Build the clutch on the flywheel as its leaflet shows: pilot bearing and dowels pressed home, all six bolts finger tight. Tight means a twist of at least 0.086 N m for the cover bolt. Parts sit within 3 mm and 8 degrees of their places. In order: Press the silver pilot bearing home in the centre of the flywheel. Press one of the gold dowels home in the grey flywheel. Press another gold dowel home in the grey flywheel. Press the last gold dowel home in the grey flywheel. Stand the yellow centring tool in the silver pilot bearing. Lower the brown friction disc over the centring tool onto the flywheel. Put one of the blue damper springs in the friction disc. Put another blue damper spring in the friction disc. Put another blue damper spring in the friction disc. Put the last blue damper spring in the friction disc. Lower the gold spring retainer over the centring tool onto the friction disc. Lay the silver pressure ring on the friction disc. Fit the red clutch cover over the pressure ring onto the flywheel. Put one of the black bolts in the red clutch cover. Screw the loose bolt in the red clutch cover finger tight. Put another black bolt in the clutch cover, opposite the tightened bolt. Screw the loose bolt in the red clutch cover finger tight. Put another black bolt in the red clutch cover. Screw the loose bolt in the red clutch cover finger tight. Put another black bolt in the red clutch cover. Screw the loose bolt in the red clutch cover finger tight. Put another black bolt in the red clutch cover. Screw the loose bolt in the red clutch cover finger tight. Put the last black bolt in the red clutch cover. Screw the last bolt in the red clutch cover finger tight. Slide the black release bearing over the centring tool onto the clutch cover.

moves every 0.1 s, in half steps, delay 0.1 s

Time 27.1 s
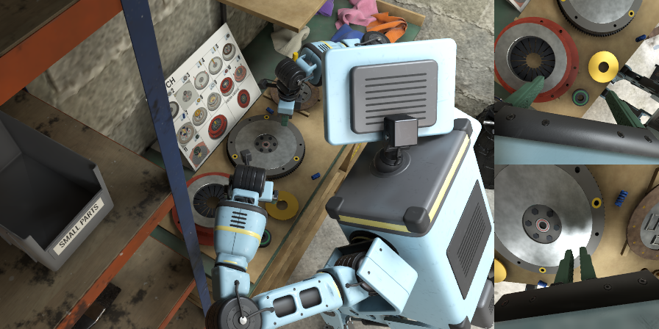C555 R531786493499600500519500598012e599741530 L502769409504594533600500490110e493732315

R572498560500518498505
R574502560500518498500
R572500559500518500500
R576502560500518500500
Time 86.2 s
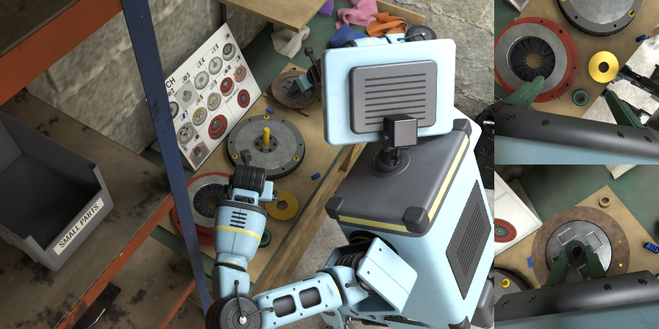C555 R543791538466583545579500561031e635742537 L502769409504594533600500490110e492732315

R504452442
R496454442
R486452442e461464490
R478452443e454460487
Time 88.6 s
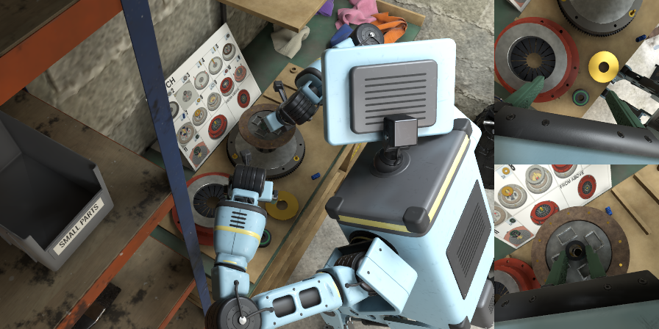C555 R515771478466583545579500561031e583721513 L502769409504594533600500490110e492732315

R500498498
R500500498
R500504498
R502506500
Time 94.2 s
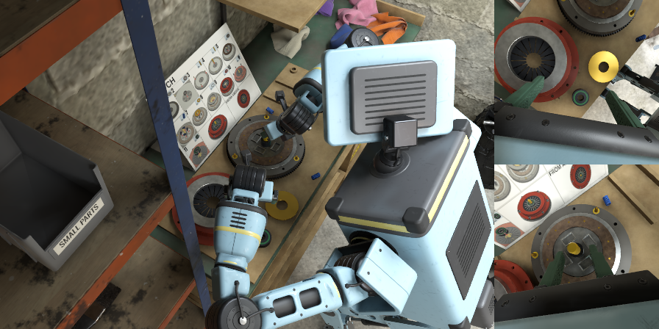C555 R517778478470584546584500554044e581724512 L502769408504594533600500490110e492733315

R501482533498536498500
R498498537500536500497
R496508540500536500500
R496508540500536500500
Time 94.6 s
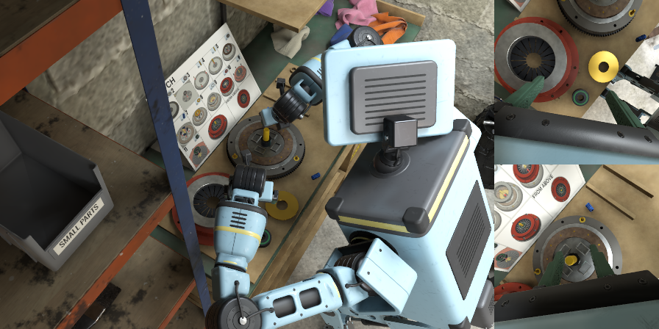C555 R517774484484585550595500532042e581723512 L502769408504594533600500490110e492733315

R498506537500536500500e492500493
R499506535500536500500e494490489
R497504535502536500500e494494491
R497506535502536500503e492502491
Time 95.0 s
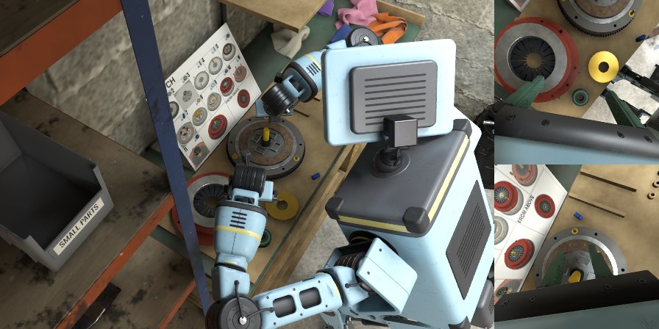C555 R517775492498585552600500505042e580723510 L502769409504594533600500490110e492732315

R498508537500536500500e492498491
R497510535500536502494e494492489
R498514539500536502500e494500493
R503522542498534500500
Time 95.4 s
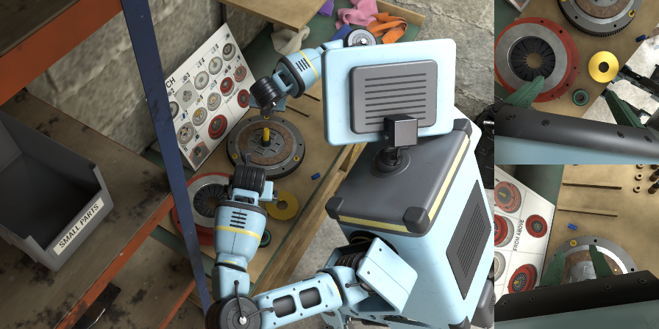C555 R516777500512585551598500478039e578722508 L502769409504594533600500490110e492732315

R506528546496534501500
R508532547496536503500e498516509
R508536549498536502500e497516507
R506532548498534502497
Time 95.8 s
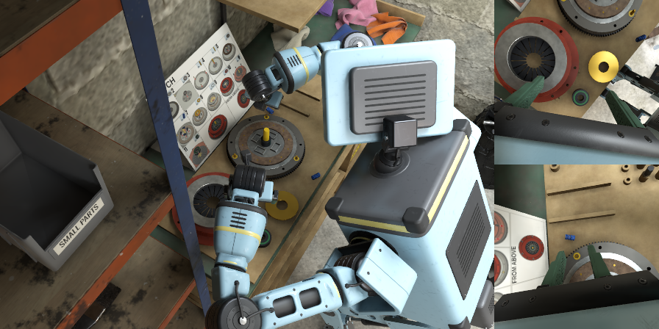C555 R517783510524586545588500453039e577726510 L502769409504594533600500490110e492733315

R505532544498532500500
R504528538498530502500
R502532528498522502500
R500532518498516500500
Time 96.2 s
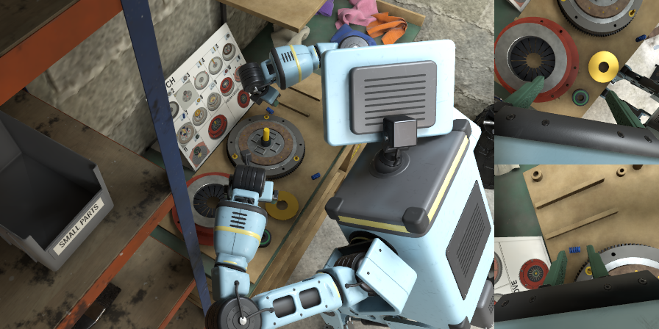C555 R519789519533587537574500433036e577731511 L502769409504594533600500490110e492733315

R500532510
R498526502
R500516500500500502500
hold
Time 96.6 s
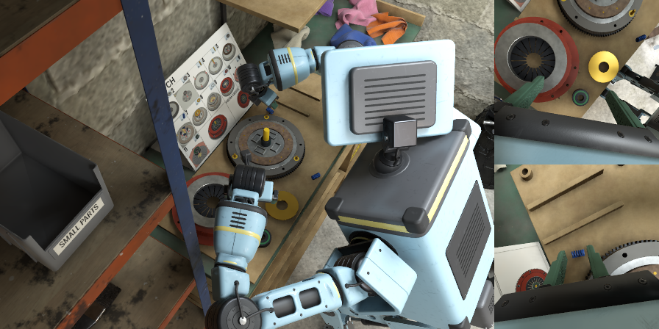C555 R519796522535587533569499428036e575735512 L502769409504594533600500490110e492733315

hold
hold
R498508500498500502500
R498516500495500505500
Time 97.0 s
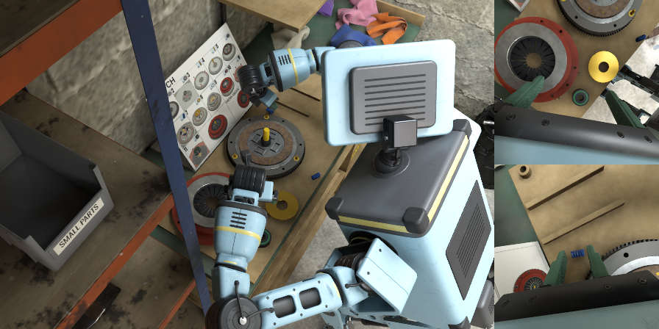C555 R519796522534588533569500428036e576735512 L502769409504594533600500490110e492733315

R498520500493500506500
R500522500491500508500
R500524500491500508500
R500524502493500508500
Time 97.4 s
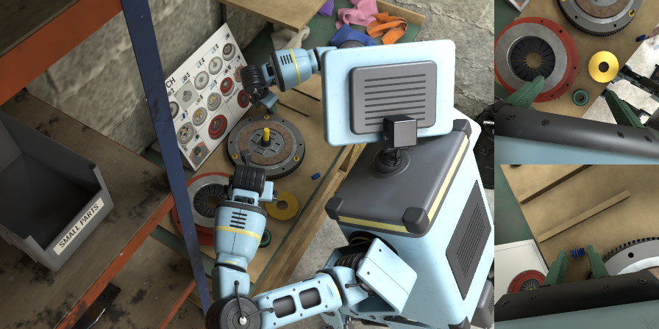C555 R518801522530591529569500428036e577737514 L502769409504594533600500490110e492733315

R500520502493500506500
R500514498495500505500
R500508498
R500504500498500502500
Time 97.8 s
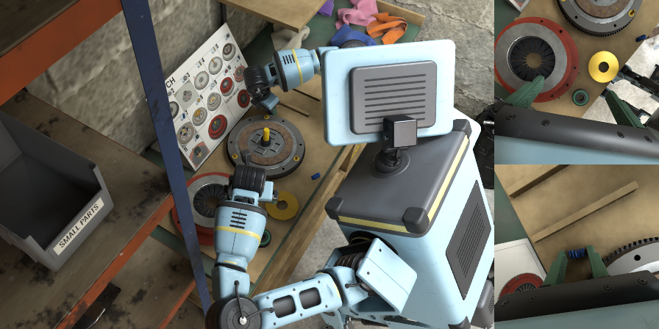C555 R518805522526593525569500428036e580739517 L502769409504594533600500490110e492733315

hold
R500500500500500500464
hold
hold
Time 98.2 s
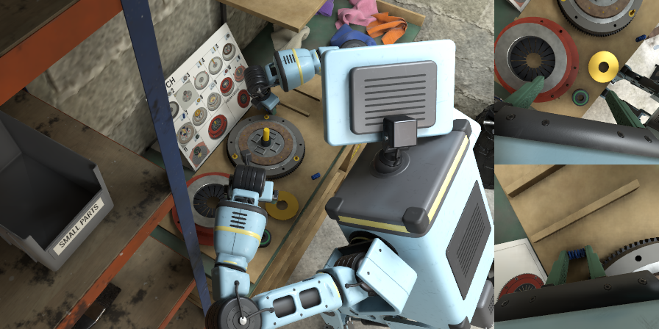C555 R518805522526593525569500428027e580740517 L502769409504594533600500490110e492733315

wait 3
R500488500504500497500
R500478500507500492500
R502466500508500490500
R502460500510502490500
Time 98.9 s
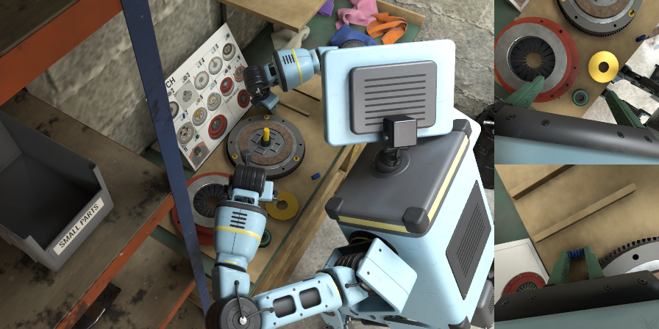C555 R518803522528592527569500428027e579739516 L502769409504594533600500490110e492733315

R499460494509508492500
R497468486505514495500
R495474475502522502500
R491480469497528507500
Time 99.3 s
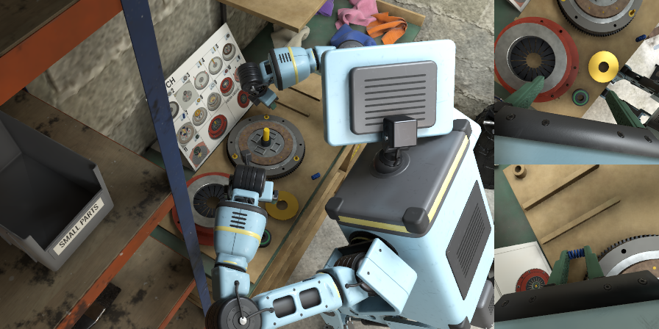C555 R518795521535589530565500424027e576736512 L502769408504594533600500490110e492733315

R491482465495530507500
R490482463493532508500
R488480462494534509500
R488478464496532509500
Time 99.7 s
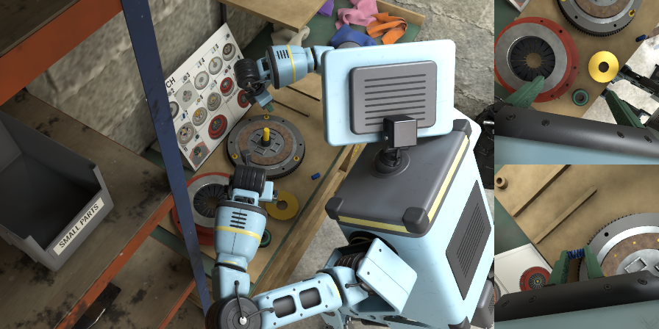C555 R516791514536591520547501412027e574735510 L502769409504594533600500490110e492733315

R489484466496532509500e496488493
R487490466496532511500
R489496468499532513500
R491502467501532514500
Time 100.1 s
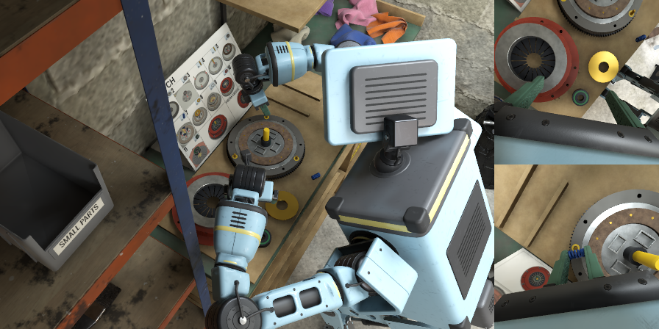C555 R514787506532594509524501403027e573732508 L502769409504594533600500490110e492732315

R489502470501532514500
R487502468501530514500
R487502468501530514500
R489504470501532514500
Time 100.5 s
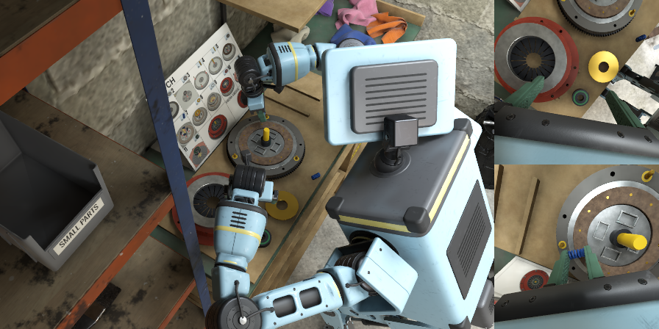C555 R511787499524597503501503400027e575732509 L502769409504594533600500490110e492732315

R490504471501532514500
R490502471503532514500
R489502470503530514500
R489502468501530514500
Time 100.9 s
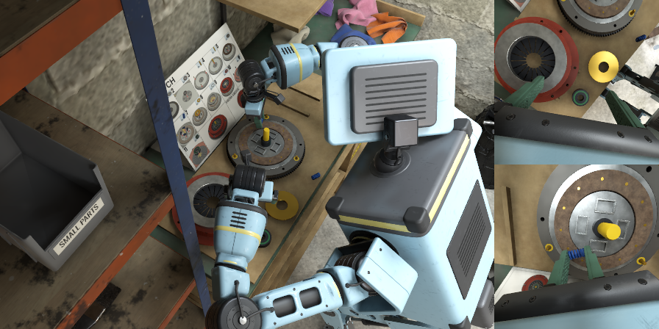C555 R509788493514599500477503403027e576731511 L502769409504594533600500490110e492732315

R490502471501530512500
R491502477501526512500e506486499
R494504481500522510500
R495506485502518508500
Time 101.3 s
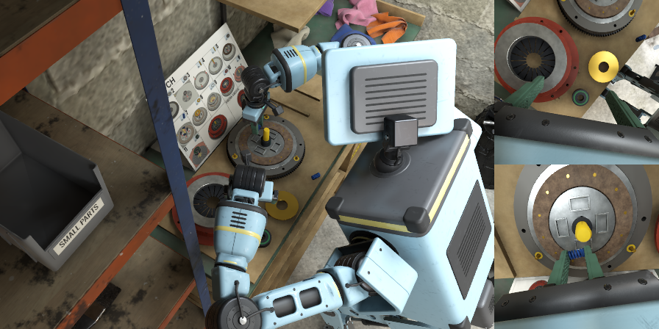C555 R507789487504600499457501410027e578729511 L502769409504594533600500490110e492732315

R498512488501510504500
R500518492500504502500
hold
R502504500
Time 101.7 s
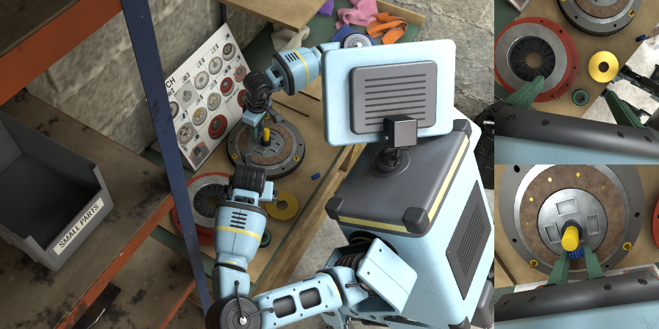C555 R506791484500600500449500414027e578728511 L502769409504594533600500490110e492733315

hold
hold
R498502500
R496506501
R496508501
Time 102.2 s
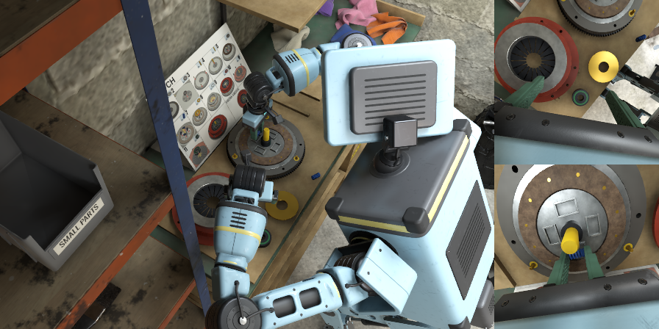C555 R506792484500600500449500414027e578728511 L502769409504594533600500490110e492733315

R496508501
R498508500
R500508500
R502506500
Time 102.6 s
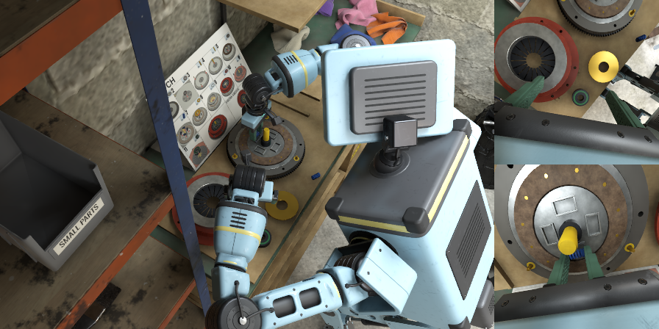C555 R506794484500600500449500414027e577730511 L502769409504594533600500490110e492733315

R500506502
hold
R500500500
hold
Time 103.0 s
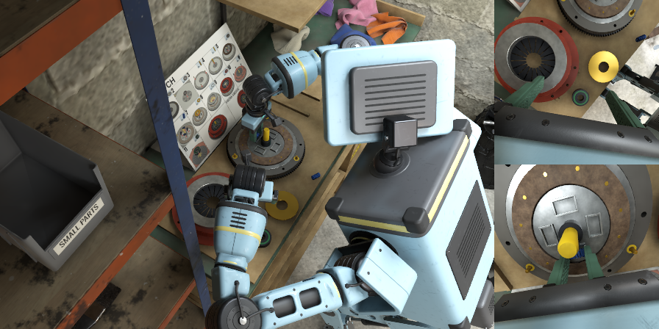C555 R506795484500600500449500414027e577730511 L502769409504594533600500490110e492733315

hold
R500500500500500500514
R500500500500500500509
hold
hold
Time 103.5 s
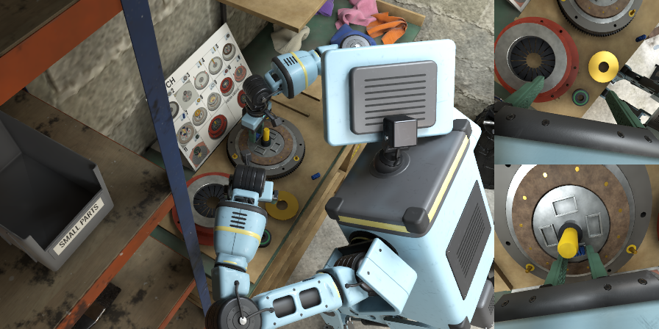C555 R506795484500600500449500414040e577730511 L502769409504594533600500490110e492733315

hold
hold
R500488500
R500476502
R504472511500494500505
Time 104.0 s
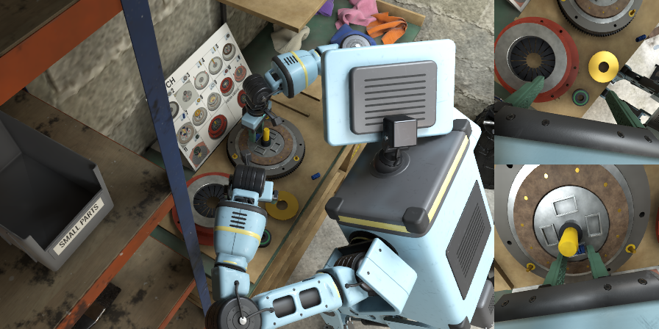C555 R506793484500600500449500414036e577730511 L502769409504594533600500490110e492733315

R515476521500486498500
R528484535499478496500
R538490543497472495497
R543496550497466495500
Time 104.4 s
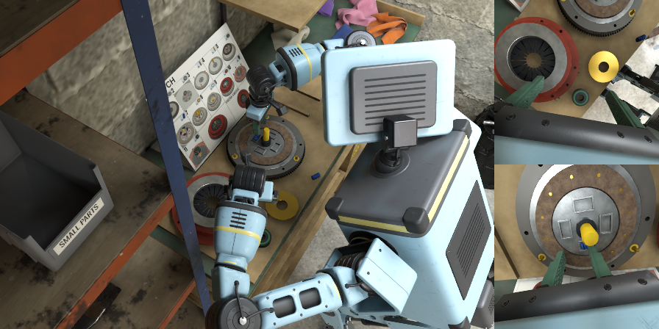C555 R510789490502600499459500409040e581728514 L502769408504594533600500490110e492733315

R543498548499464494500
R545498538501466494500
R544496525500466492500
R545498519500464492500
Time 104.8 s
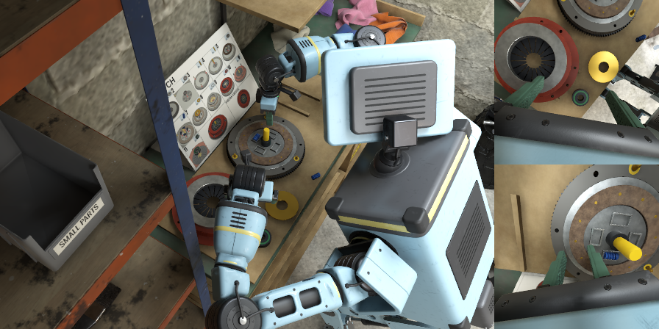C555 R519788499506600499484500401038e589729521 L502769409504594533600500490110e492733315

R547500519500464492500e530494516
R547500519500466492500
R546500517500466492500
R544500517502466491500
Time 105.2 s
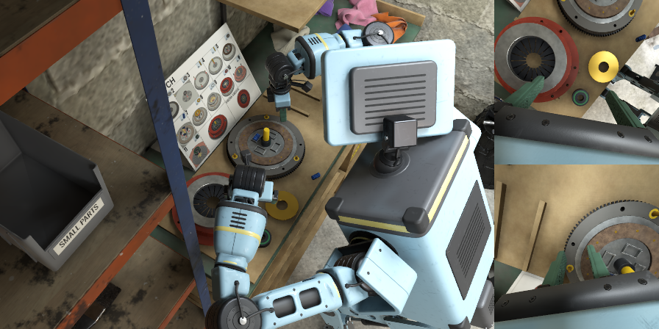C555 R529788502512599502511501401038e595729524 L502769408504594533600500490110e492733315

R544500517503466493500
R545498519501466494500
R547498521500466492500
R545500527502466491500
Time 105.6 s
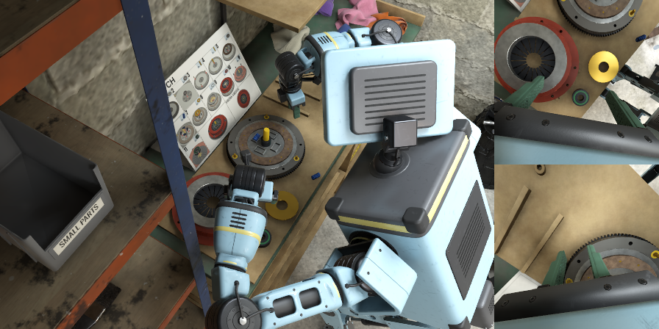C555 R539788506516598507536501407038e602729528 L502769408504594533600500490110e492733315

R544502534505466493500
R544502542505466495500
R545502548505466495500e548500514
R545504550505464495500
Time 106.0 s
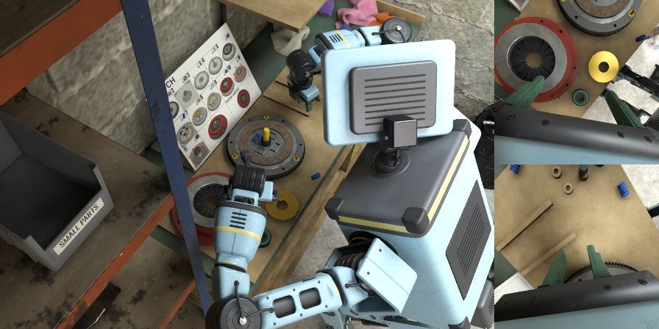C555 R549788514518597514558501419038e611730531 L502769408504594533600500490110e492733315

R543506550505464495500
R543506550507466494500
R543504550507466494500
R541504551507466496500
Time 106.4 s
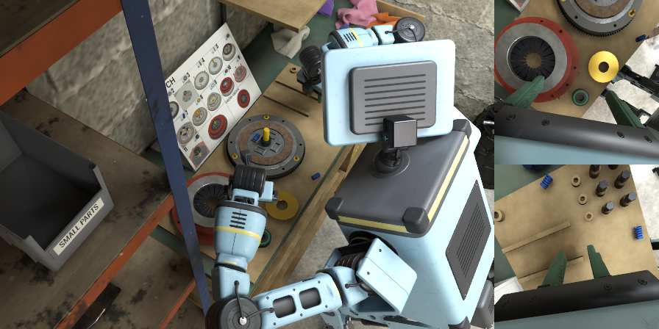C555 R558789524516596523578502437038e622732534 L502769409504594533600500490110e492733315

R541504551505466497500
R541502549505466495500e559510506
R541502549507466494500e558510502
R538502545507466496500e557514500
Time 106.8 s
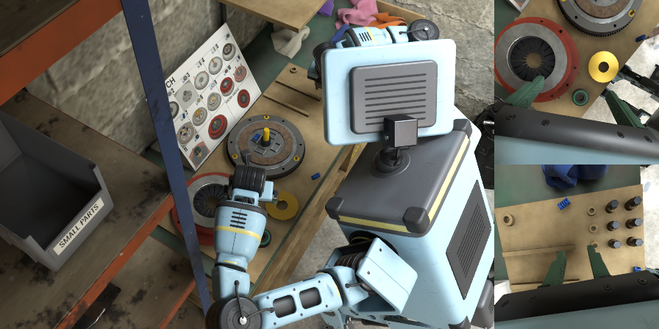C555 R567789535512594531591501459038e634735536 L502769409504594533600500490110e492732315

R535506542505470495500
R529506541504474497500
R520514539502480498500
R510520537502486498500
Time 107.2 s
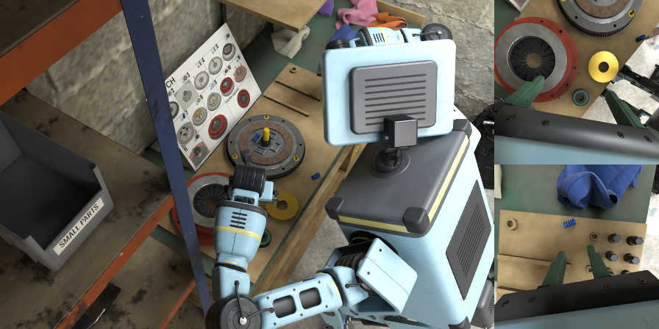C555 R574791544507593536598500479038e646739536 L502769409504594533600500490110e492733315

R504524536502490500500
R502526536500492500500
R500524537500492500500
R501520533500494500500
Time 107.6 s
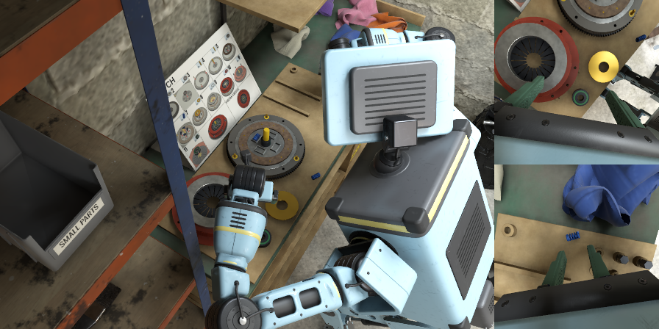C555 R575796552505593537599499487038e650743536 L502769408504594533600500490110e492733315

R501516524500496500500
R501508514
hold
R500500500
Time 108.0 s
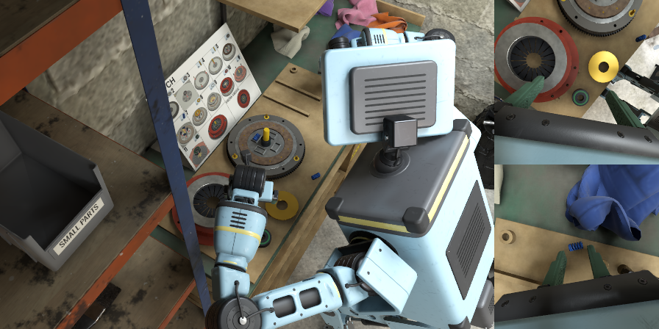C555 R575799556504593537599499490038e650744536 L502769409504594533600500490110e492733315

hold
R500502500
R499506506
R501512512
R501518514
R501522512
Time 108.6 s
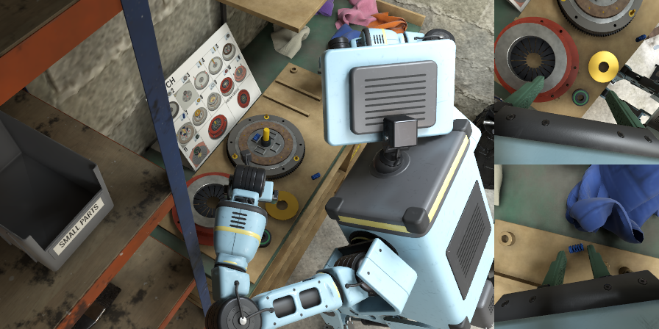C555 R575800557504593537599499490038e650745536 L502769408504594533600500490110e492733315

R499522506
R500520502
R500510500
hold
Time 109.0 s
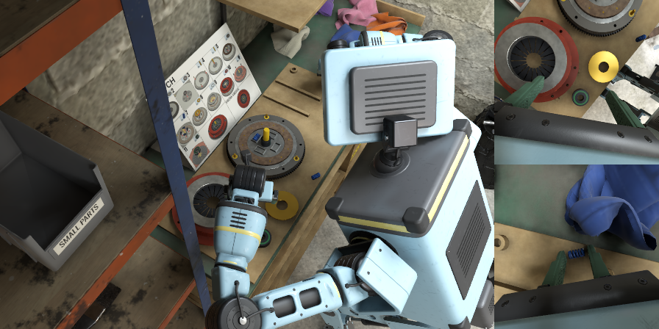C555 R576805559505593537599499490038e650746536 L502769409504594533600500490110e492733315

hold
R500500500500498500462
hold
R500500500
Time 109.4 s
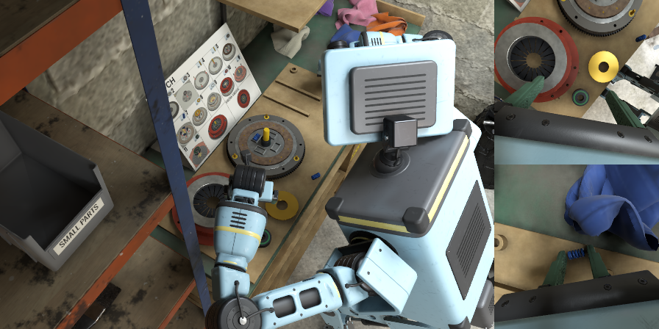C555 R576805559504593537600499490030e650746536 L502769409504594533600500490110e492733315

hold
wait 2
R499488496
R500476490
R498466482500502502500e500484498
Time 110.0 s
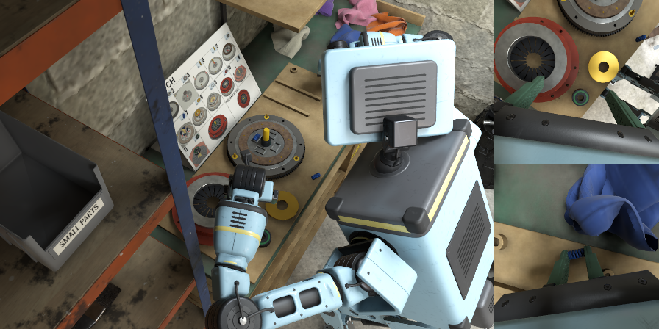C555 R575804559504593537600499490027e650746536 L502769409504594533600500490110e492733315

R494464473500504500500
R491462455500506500500
R485464440500510500500
R479464429500512500500
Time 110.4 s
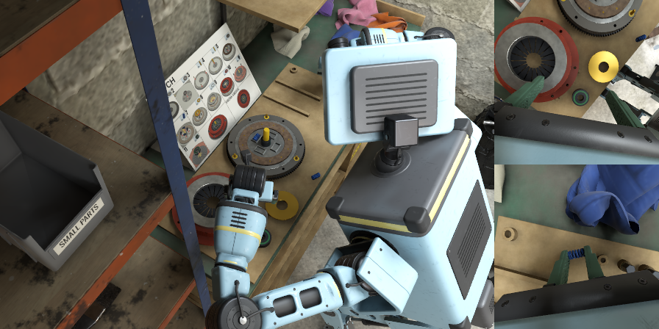C555 R574797553505593537599500488027e649743536 L502769409504594533600500490110e492732315

R473468422498514498500
R462478424492514502500e442466498
R449488425488516502500
R440494429487518505500
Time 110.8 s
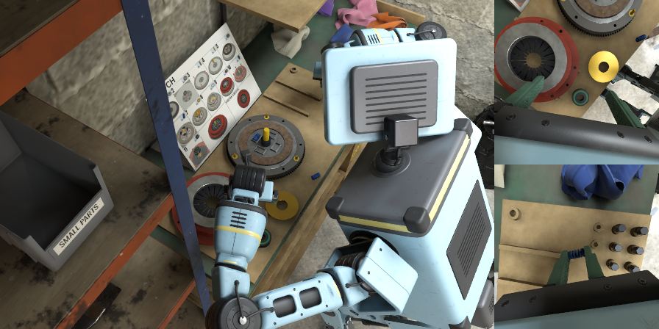C555 R568790537508594535598500478027e639737536 L502769408504594533600500490110e492732315

R436494428487518505500
R438494427487518505500
R442494426487516505500e431480484
R442494426487516505500e433480481
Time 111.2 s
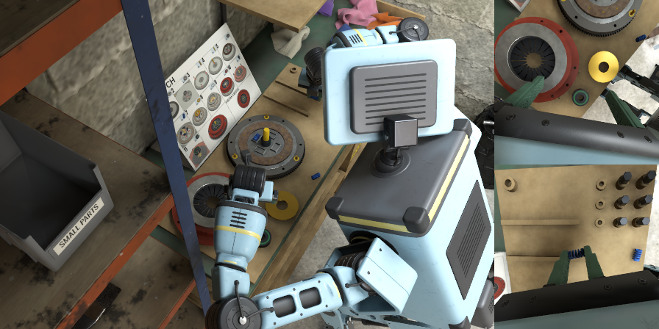C555 R555789522509596525594500465027e623732535 L502769409504594533600500490110e492732315

R440490429487516505500e434484479
R437492432487514505500e434490477
R433494432487512507500e435496475
R428498438487508507500e437500474
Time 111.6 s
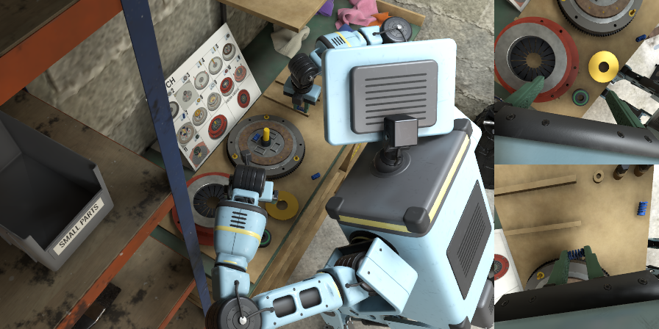C555 R542787506508599514589499454027e608729530 L502769409504594533600500490110e492732315

R426504442488506509500e439504474
R432506449488504509500e446506475
R441508453489504506500
R455510462491502506500
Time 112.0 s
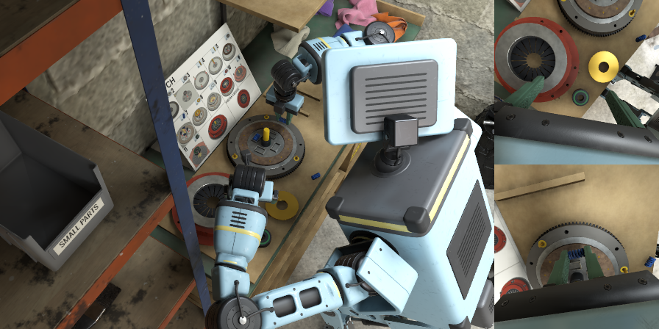C555 R527787494503600505587500450027e595729525 L502769409504594533600500490110e492732315

R468512472495502505500
R480516484
R490518490498500500500
R497512495
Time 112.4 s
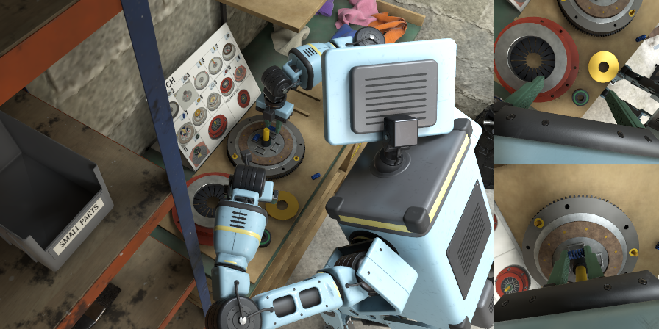C555 R519790488500600501586500448027e588732521 L502769409504594533600500490110e492732315

hold
hold
hold
R498502500
R496506501
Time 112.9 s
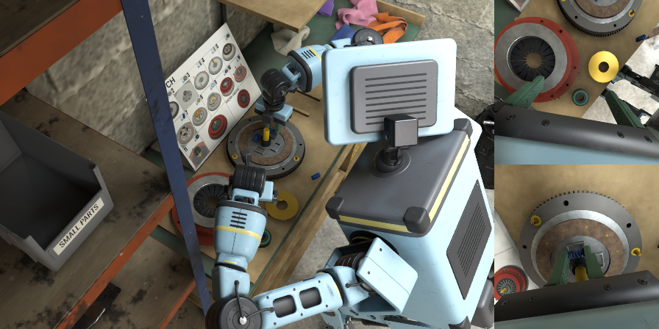C555 R519791487500600500586500449027e588733521 L502769409504594533600500490110e492732315

R496508499
R498508498
R498510498
R500510500
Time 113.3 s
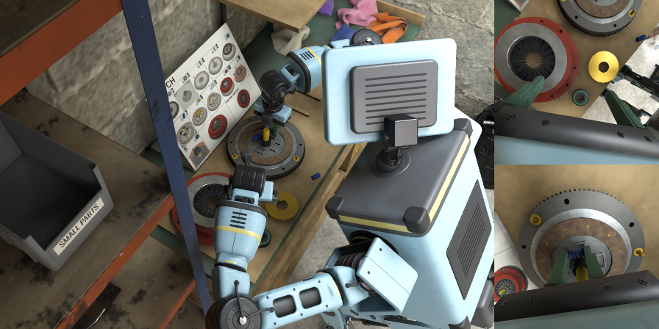C555 R518793487500600500586500449027e587733521 L502769409504594533600500490110e492732315

R500508500
R500508500
hold
hold
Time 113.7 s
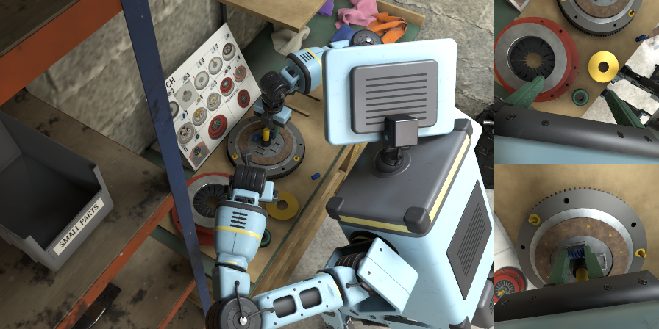C555 R518794487500600500586500449027e587734521 L502769408504594533600500490110e492732315

R500504500
R500500500
R502498502
R504498501
hold
R500502500
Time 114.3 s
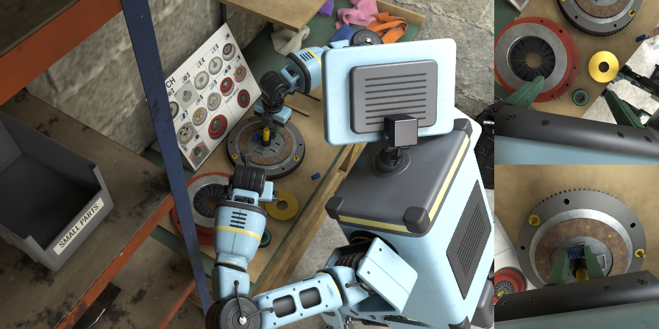C555 R518794487500600500586500449027e587734521 L502769409504594533600500490110e492732315

R500504500
R500506500
R500504500
R500504500
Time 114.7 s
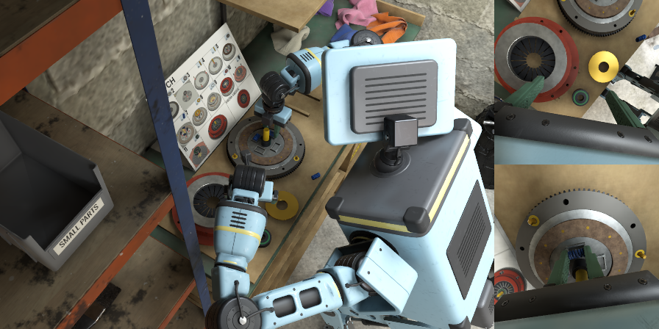C555 R518794487500600500586500449027e587734521 L502769409504594533600500490110e492732315

R500504500
hold
R500500500
hold
R500500500500500500515
